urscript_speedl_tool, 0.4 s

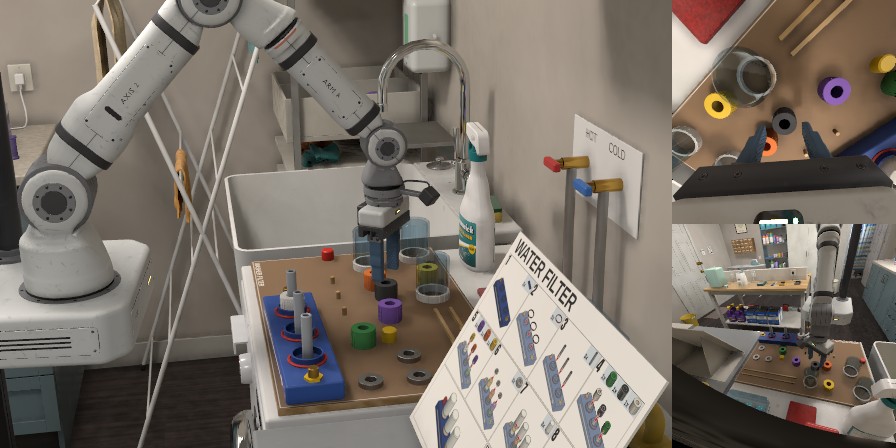R 66 640 1604, 0 100 0, -46 0 -89, 51. Base. Camera 708, -1 33 94, 100 3 0

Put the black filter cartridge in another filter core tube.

speedl(in_tool([0.001, -0.002, 0.009, -0.01, -0.01, 0.02]), a=5)
rq_move(138)
set_base([0.000, 0.000, 0.000])
